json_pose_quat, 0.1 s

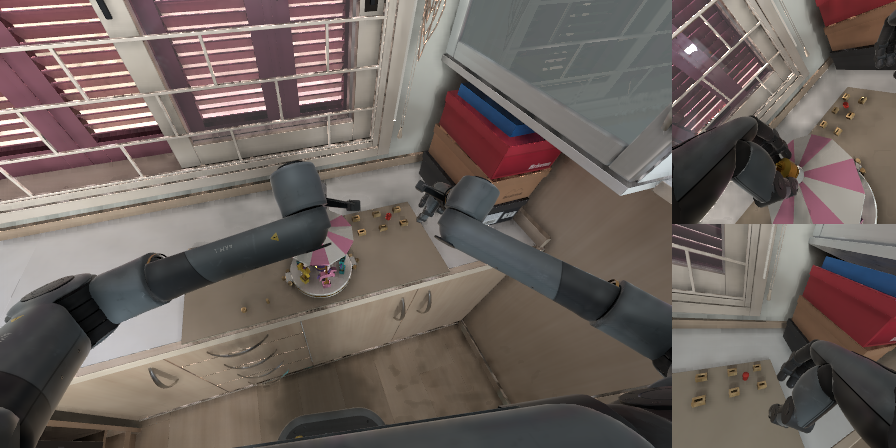R 582 -298 185, 17 26 -95, 84 -54 0, 34, tips 16 22 124, 26 72 125, 6 72 124, -13 40 66. L 536 -15 247, 0 1 -100, -99 12 0, 25, tips 17 -26 123, 25 -68 125, 6 -67 125, -13 -42 57. Base. Camera 126 -10 730, 63 -7 -78, -12 -99 0
{"right": {"position": [0.582, -0.298, 0.185], "rotation": [0.076, -0.867, -0.472, -0.138], "gripper": 0.034, "thumb": [0.016, 0.022, 0.124], "index": [0.026, 0.072, 0.125], "middle": [0.006, 0.072, 0.124], "ring": [-0.013, 0.040, 0.066]}, "left": {"position": [0.536, -0.015, 0.247], "rotation": [0.002, -0.662, 0.749, 0.004], "gripper": 0.025, "thumb": [0.017, -0.026, 0.123], "index": [0.025, -0.068, 0.125], "middle": [0.006, -0.067, 0.125], "ring": [-0.013, -0.042, 0.057]}, "base": [0.000, 0.000, 0.000]}

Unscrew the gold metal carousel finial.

{"right": {"position": [0.581, -0.297, 0.185]}, "left": {"position": [0.536, -0.014, 0.248], "rotation": [0.000, -0.461, 0.887, 0.000], "gripper": 0.035, "thumb": [0.017, -0.021, 0.123], "index": [0.025, -0.072, 0.125], "middle": [0.006, -0.073, 0.125], "ring": [-0.013, -0.041, 0.061]}}
